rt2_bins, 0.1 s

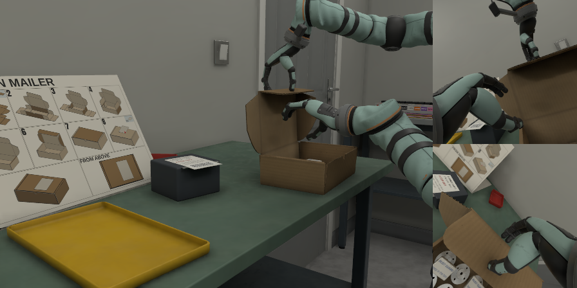R 551 -51 230, -15 0 -99, 99 -1 -15, 48, tips 12 9 104, 18 69 105, 4 69 105. L 455 45 152, 73 -38 -56, -67 -27 -69, 55, tips 13 -6 104, 18 -73 105, 4 -74 105. Base. Camera 96 916 276, 55 -82 -18, -83 -56 0

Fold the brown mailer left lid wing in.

0 128 128 128 128 128 128 158 128 129 128 128 128 128 128 128 128 134 140 130 121 149 115 81 128 128 128 128 128 128 128 128 128 128 128 128
